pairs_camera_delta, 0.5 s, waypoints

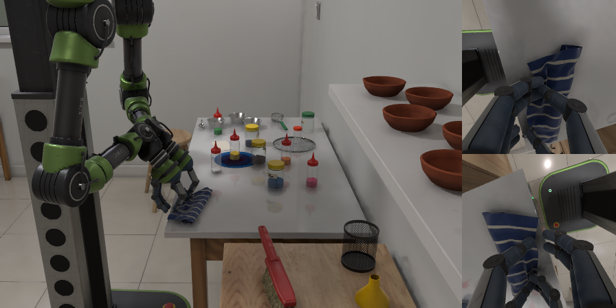R -185 161 1488, 8 93 37, -97 -1 24, 11, tips 0 -15 146, 12 14 147, -12 14 147. L -141 129 1574, 21 91 36, 95 -11 -29, 0, tips 0 2 143, 12 -1 145, -12 -1 145. Base. Camera 728, -1 -93 -37

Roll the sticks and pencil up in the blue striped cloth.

R: position x=-2 y=+4 z=+1 rotation rx=+0.3 ry=-0.2 rz=+0.4 grip=+1 thumb thumb_x=+0 thumb_y=+1 thumb_z=+0 index index_x=+0 index_y=-1 index_z=+0 middle middle_x=+0 middle_y=+0 middle_z=+0 | L: position x=+0 y=+6 z=+2 thumb thumb_x=+0 thumb_y=-16 thumb_z=-10 index index_x=+0 index_y=+14 index_z=-7 middle middle_x=+0 middle_y=+14 middle_z=-8 | base forward=+0 left=+0 turn_left=+0.0
